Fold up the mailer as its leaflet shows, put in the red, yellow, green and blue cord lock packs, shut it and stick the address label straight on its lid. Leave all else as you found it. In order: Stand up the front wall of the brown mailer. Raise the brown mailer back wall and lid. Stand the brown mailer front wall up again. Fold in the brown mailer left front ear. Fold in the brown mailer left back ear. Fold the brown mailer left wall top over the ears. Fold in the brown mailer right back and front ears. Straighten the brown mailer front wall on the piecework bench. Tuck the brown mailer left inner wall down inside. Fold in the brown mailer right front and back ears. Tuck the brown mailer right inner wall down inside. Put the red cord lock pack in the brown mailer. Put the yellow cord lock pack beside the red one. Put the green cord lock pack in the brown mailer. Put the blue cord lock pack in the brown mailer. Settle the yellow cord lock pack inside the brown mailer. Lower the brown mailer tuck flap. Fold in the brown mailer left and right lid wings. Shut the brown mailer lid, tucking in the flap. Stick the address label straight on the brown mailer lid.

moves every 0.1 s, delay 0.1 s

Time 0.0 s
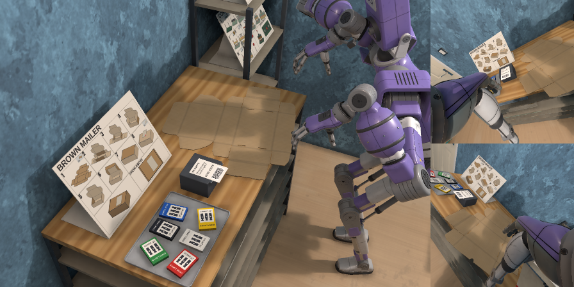C543 R590740604500600500400500510096t515488623i521606624m504606625r487607622e594708672 L579746517500600500600500490096t515512623i521394624m504394625r487393622e643749477

hold
B500502498
B501506493
B502512487
B503518480
B504523475
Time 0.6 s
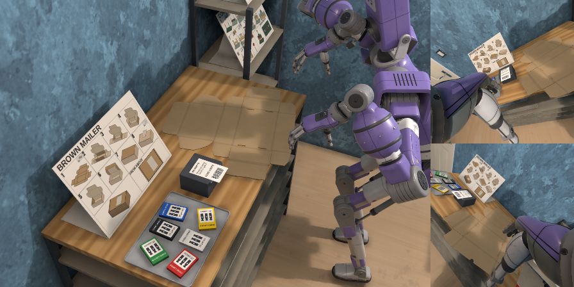C543 R589740603500600500401500513096t515488623i521606624m504606625r487607622e595708671 L576746516500600500599500487096t515512623i521394624m504394625r487393622e640749475

B505527470
B505531466
B506533463
B506534463
B506534463
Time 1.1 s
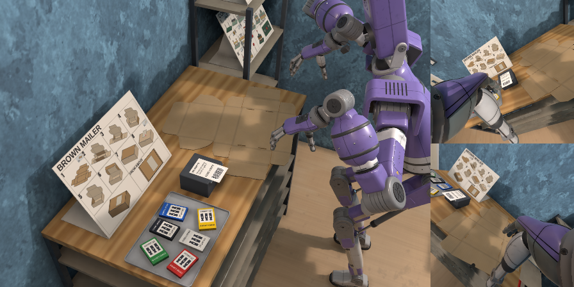C543 R585740598500600500403500525096t515488623i521606624m504606625r487607622e600708665 L562746514500600500597500475096t515512623i521394624m504394625r487393622e621749466

B506533464
B506531465
B505527470
B504523474
B503518479
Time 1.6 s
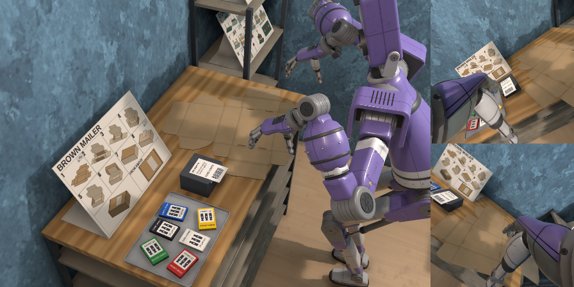C543 R580740594500600500407500538096t515488623i521606624m504606625r487607622e604708658 L546746513500600500593500463096t515512623i521394624m504394625r487393622e598749458

B502513486
B501507493
hold
hold
L501499501
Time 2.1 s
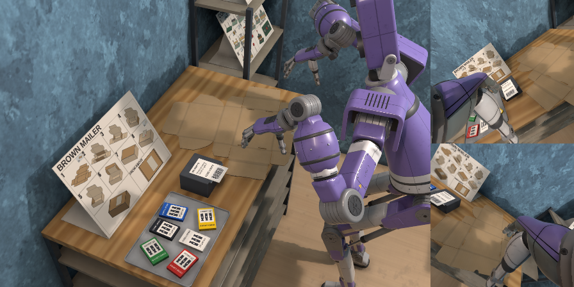C543 R579740593500600500409500541096t515488623i521606624m504606625r487607622e605708656 L542746513500600500591500459096t515512623i521394624m504394625r487393622e590749456

R500495499e501495500 L500495500e499496501
R500486499e502487499 L500486499e498489501
R501478500500500501500e503480499 L500478499e499482501
R501474500e504477499 L501474500500500501500e499476500
R500473500e504478498 L500474500e500475500
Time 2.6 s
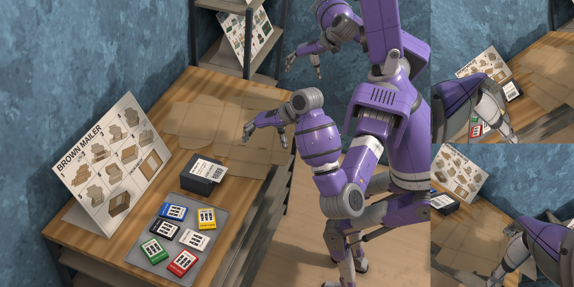C543 R579732593499600500409499541096t515488623i521606624m504606625r487607622e606702656 L542739513500600500591500459096t515512623i521394624m504394625r487393622e589745456

R500477500e503480499 L500477500e500477500
R499481500e504481500 L499480500e501479500
R499487501e503484501 L499487501500500499500e502485501
R499496501500500499500
hold
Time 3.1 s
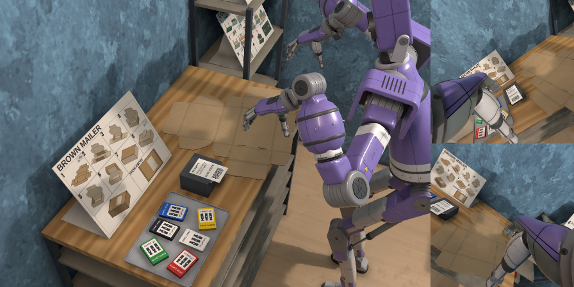C543 R579722593499600500409499541096t515488623i521606624m504606625r487607622e608692655 L542728513500600500591500459096t515512623i521394624m504394625r487393622e590733456

R500501500
hold
hold
L500500500
R500501499499500499500
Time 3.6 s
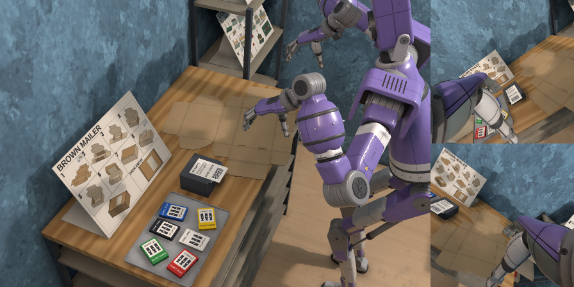C543 R579722593500600500409500541096t515488623i521606624m504606625r487607622e608692655 L542729513500600500591500459096t515512623i521394624m504394625r487393622e590733456

R501503496496501498500
R502507492493502497500e499504501
R503510487489503495500e500503502
R505513482484505492500e500506503
R507515478481508489500e499508503
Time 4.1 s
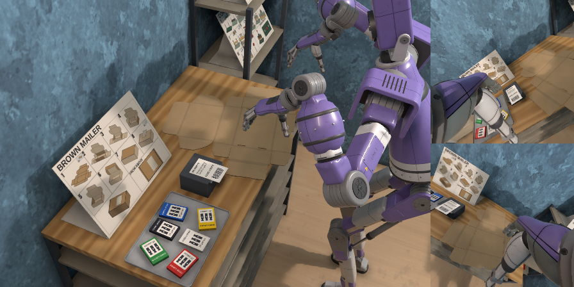C543 R581726588506599486411512544096t515488623i521606624m504606625r487607622e608693656 L542729513500600500591500459096t515512623i521394624m504394625r487393622e590733456

R510515474478510486500e498511503
R512513470474513483500e498514504
R514511467472517479500e498516506
R515507465470521474500e499516505
R514501463469524469500e500518507
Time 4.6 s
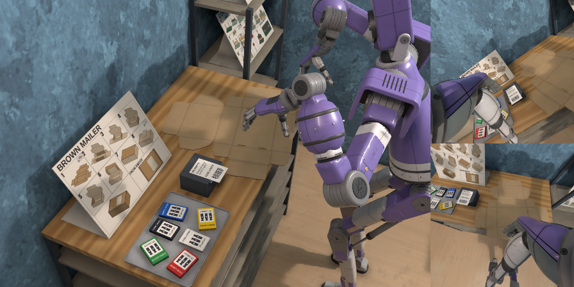C543 R588732570526576440435560547096t515488623i521606624m504606625r487607622e606699658 L542729513500600500591500459096t515512623i521394624m504394625r487393622e590733456

R512493463468528464500e500520506
R507487465469531459500e501522507
R500482468470534453500e501524506
R491477473471535447500e502523506
R480476478472537440500
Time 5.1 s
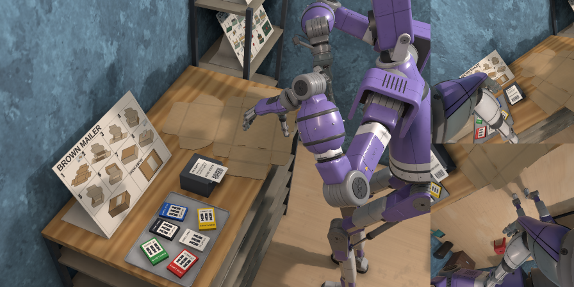C543 R591724549508510401523597511096t515488623i521606624m504606625r487607622e606710660 L542729513500600500591500459096t515512623i521394624m504394625r487393622e590733456

R469477487474535437500e503526505
R459483495474534432500
R449491504474534427500
R444502512474531428500
R441513519473530431500
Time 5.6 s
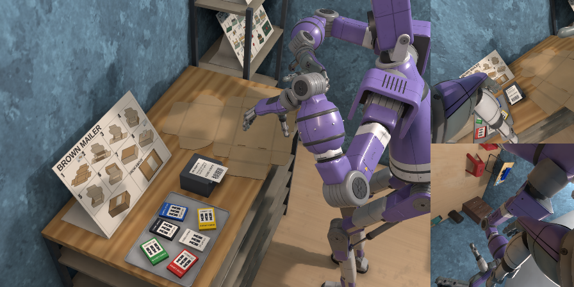C543 R567714546440500420580500440096t515488623i521606624m504606625r487607622e608723663 L542729513500600500591500459096t515512623i521394624m504394625r487393622e590733456

R439522526472530435500
R440527532474531444500
R445530536479532456500
R452533539485532465500e504514499
R459538541491531469500e503513498
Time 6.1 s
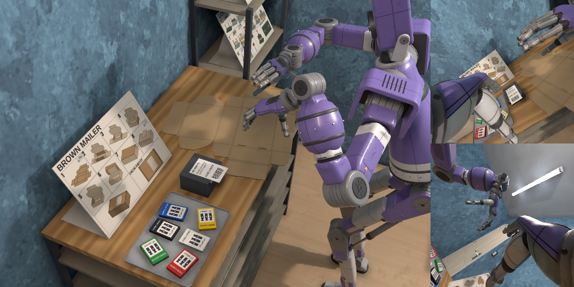C543 R537727560426543448500423436096t515488623i521606624m504606625r487607622e611734664 L542729513500600500591500459096t515512623i521394624m504394625r487393622e590733456

R468543542496529470500e502510498
R480547540499526471500e501508499
R491546537502522473500e501507499
R500547533503519473500e501507498
R508543528503516474500e501505498
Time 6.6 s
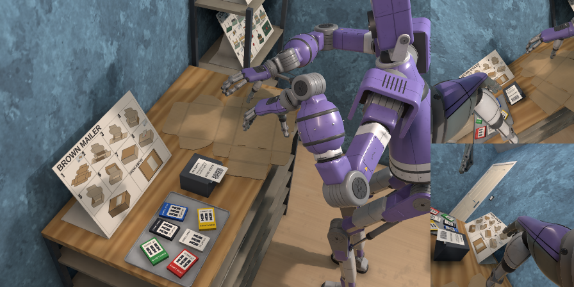C543 R523753584442579480431439461096t515488623i521606624m504606625r487607622e612739663 L542729513500600500591500459096t515512623i521394624m504394625r487393622e590733456

R513540525504514475500
R517535521504511477500e500504499
R519529517504509480500
R518524514504507482500e500504498
R516519511503505485500
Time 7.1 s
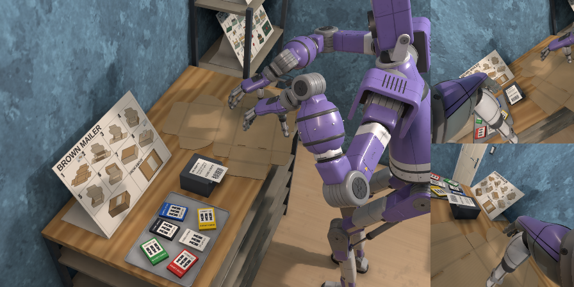C543 R533776598483598496404482480096t515488623i521606624m504606625r487607622e613742663 L542729513500600500591500459096t515512623i521394624m504394625r487393622e590733456

R514515508502504488500
R511510506502503492500
R506505503501501495500
R502502501
hold
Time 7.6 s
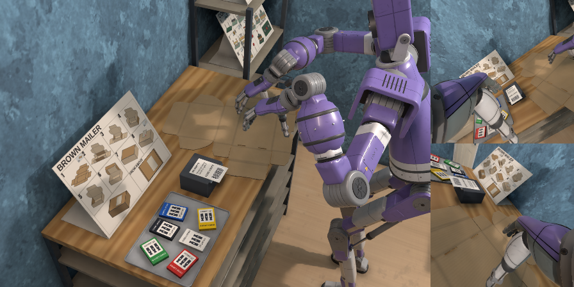C543 R539782602500600500401500485096t515488623i521606624m504606625r487607622e613742663 L542729513500600500591500459096t515512623i521394624m504394625r487393622e590733456

hold
Lt501499500i500499500
Lt524485503i501491496m500495499r500499500
Lt552456494i503480490m500483497r499490497
Lt556427475i505465476m500470490r498479491
Lt526414457i505469475m500464481r496475486
Lt491429459i503483483m501473482r496476482
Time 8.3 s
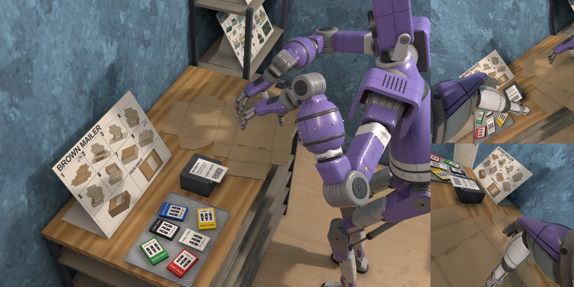C543 R539782602500600500401500485096t515488623i521606624m504606625r487607622e613742663 L542729513500600500591500459088t557484622i523380618m504381623r487386620e590733456

Lt480460475i501495494
Lt484484491m500495495r499491491
Lt491494497
R500501500t500503501i500497501m500496500r500496500 L498505501500501501500t495497499
R500503500t500509501i500491501m500490500r500490500 L495518506502505503500t497498499r500499499
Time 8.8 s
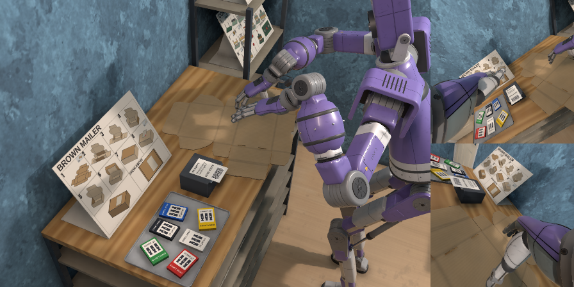C543 R539782602500600500401500485096t515488623i521606624m504606625r487607622e613742663 L542729513500600500591500459031t559398576i527356597m504347603r483356598e590733456

R500505500t500512501i500489501m500488500r500488500 L492530510504509506500
R500506500t500512500i500489500m500488500r500489500 L491535512504510507500
R500506500t500507501i500497500m500498500r500495500 L491536512504510507500
R500505500t500501500m500499500r500499500 L492535512505510507500
R499505500t500503500i500499500m500499500r500498500 L494535513505510507500
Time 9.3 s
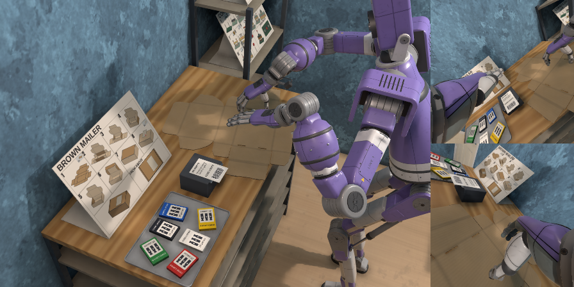C543 R539784602500600500401500485074t515503625i521592626m504592625r488592622e613744662 L537744519490599507584512446030t556396574i527356597m504347602r482355597e594753462

R499506500t501520499i500488500m500493500 L498535513505510506500
R500507500t500499500i500501500m500499500r500499500 L502535513505510506500
R500507500t500495500i500501500m500499500r500499500 L507536515505510506500
R500506500m500501500 L512536516506510506500
R500505500501500500500 L517537516506511505500
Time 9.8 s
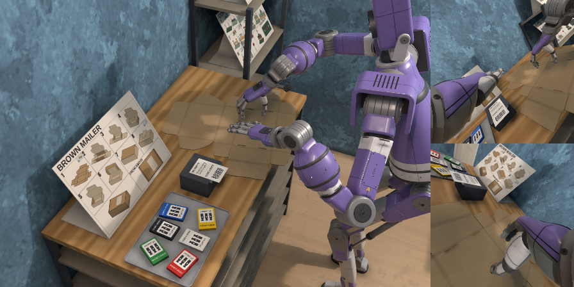C543 R539788602500600500401500485068t515507625i521590626m504590625r488590622e614745662 L537763527481596519569527433030t556396574i527356597m504347602r482355597e608773471

R500505500 L521536516506511505500
R500506500 L523536517506510505500e542519520
R500506500 L523535517506510504500
R499506500 L524533516505509503500
R499505500 L526532514504507503500
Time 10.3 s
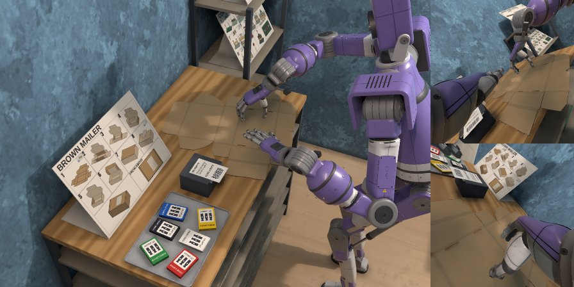C543 R539791602500600500401500485070t515504625i521590626m504590625r488590622e614747661 L548783537477591535552541425030t556396574i527356597m504347602r482355597e631784481

R499506501 L530531511503505502500e541501516
R500506501 L533528508502504501500
R500506500 L534527507501503501500
R500506500 L535526506e540481495
R500505500 L534524506e534473483
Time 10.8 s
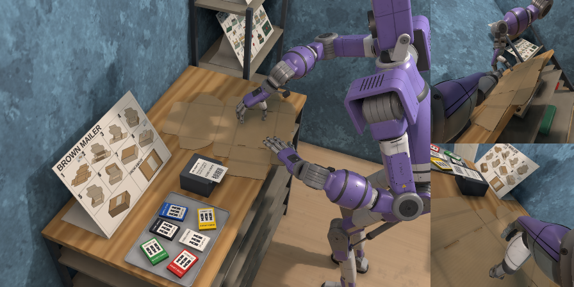C543 R539794602500600500401500485070t515504625i521590626m504590625r488590622e614749661 L563798543477588541543547423030t556396574i527356597m504347602r482355597e654784489

R500506500 L535524505e531472483
R500506500 L533524505e527476491
R499506500 L532525506e522478492
R499505500 L529525506e517482495
R500506500 L524523507
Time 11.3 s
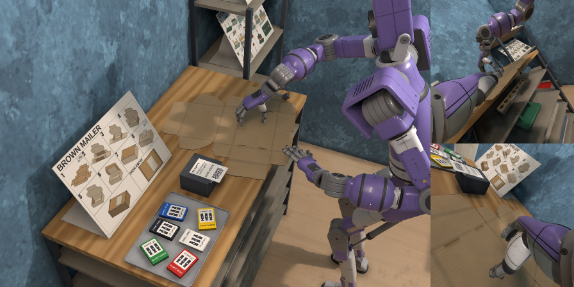C543 R538797602500600500401500485070t515504625i521590626m504590625r488590622e615750660 L581812546477588541542547423030t556396574i527356597m504347602r482355597e670770483

R500506500 L518522508e506495500
R500506500 L511522507e498498495
R500506499 L507522507
R500506499 L504520508
R500507500 L503520509
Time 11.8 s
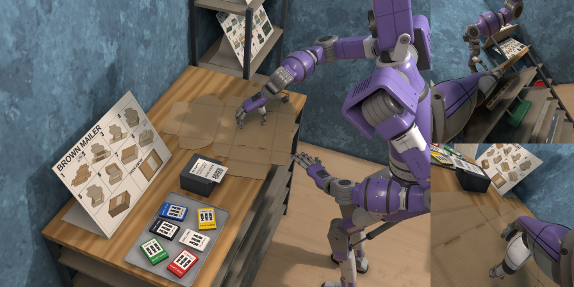C543 R538800602500600501401500485070t515504625i521590626m504590625r488590622e615751660 L592826550477588541542547423030t556396574i527356597m504347602r482355597e673768483

R499505501 L502517508e494507501
L500509504
R500501500
hold
hold
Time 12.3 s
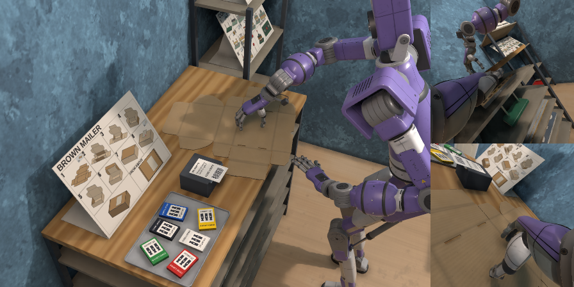C543 R538803602500600500401500485070t515504625i521590626m504590625r488590622e616753659 L593833553477588541542547423030t556396574i527356597m504347602r482355597e671771485

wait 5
R500501500
R500503500
R500504500
R500503500
R500503500
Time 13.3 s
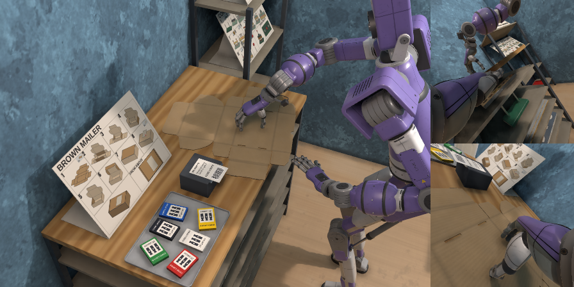C543 R538804602500600501401500485070t515504625i521590626m504590625r488590622e616753659 L593833553477588541542547423030t556396574i527356597m504347602r482355597e671771485

R500503500
R500503500
R500503500
R500503500
R500503500
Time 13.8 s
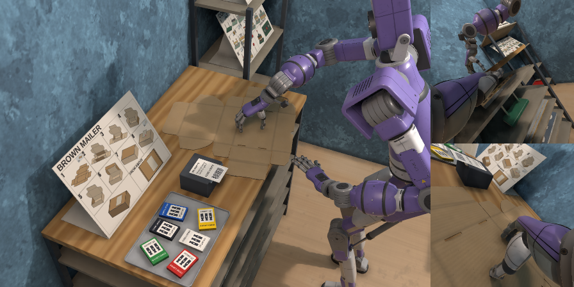C543 R538806602500600500401500485070t515504625i521590626m504590625r488590622e616754659 L593833553477588541542547423030t556396574i527356597m504347602r482355597e671771485

R500503500
R500504500
R500503500
R500503500
R500504500
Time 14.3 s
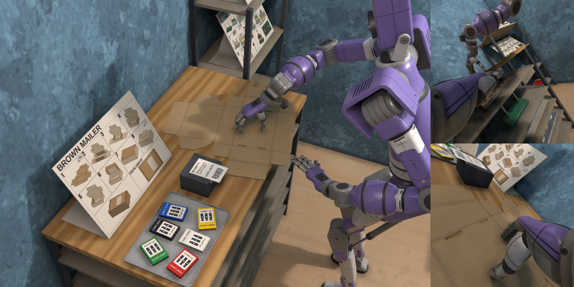C543 R538807602500600500401500485070t515504625i521590626m504589625r488590622e616755659 L593833553477588541542547423030t556396574i527356597m504347602r482355597e671771485

R500500500t500501500
Rt500508500i500496500m500498500
Rt500514500i500493500m500496500
Rt500515499i500492500m500495500
Ri500494500m500497500
hold
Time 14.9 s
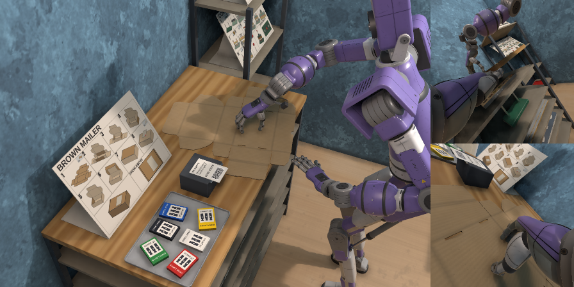C543 R538807602500600500401500485054t515515625i521583626m504586625r488590622e616755659 L593833553477588541542547423030t556396574i527356597m504347602r482355597e671771485

R500501500t500498500i500501500m500501500
R501502500t500487500i500505499r500497500
R500500500t500484500i500510499m500505500r500501500
Ri500511499r500501500
Ri500505500m500505500
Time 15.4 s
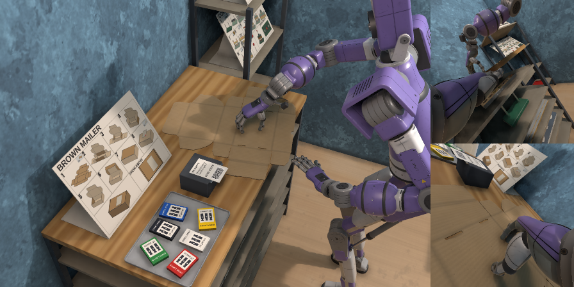C543 R538807602500600500401500485062t515510624i521586625m504586625r488588622e616755659 L593833553477588541542547423030t556396574i527356597m504347602r482355597e671771485

Ri500500501m500502500
hold
Ri500498500
R500501500t500495500i500503500m500504500r500505500
R500503500
R500504500r500503500
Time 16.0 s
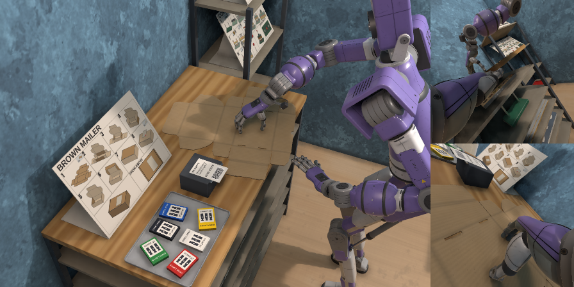C543 R538807602500600500401500485075t515502624i521592626m504591625r488593622e616755659 L593833553477588541542547423030t556396574i527356597m504347602r482355597e671771485

R500505500500500500500
Rm500504501
R500504500500500500500
Rm500505501
Rt500501501
R500505501499500500500m500505501
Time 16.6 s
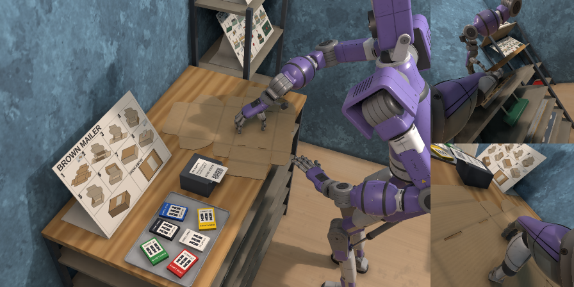C543 R538807602498600500401499485079t515499624i521594626m504592625r488594622e616755658 L593833553477588541542547423030t556396574i527356597m504347602r482355597e671771485

hold
R500504501
Rt500503500i500499500m500501500
Rt500510501i500495501m500498500
Rt500518501i500491501m500495500
Rt501519501i500492501m500494500
Rt501516501i500495500
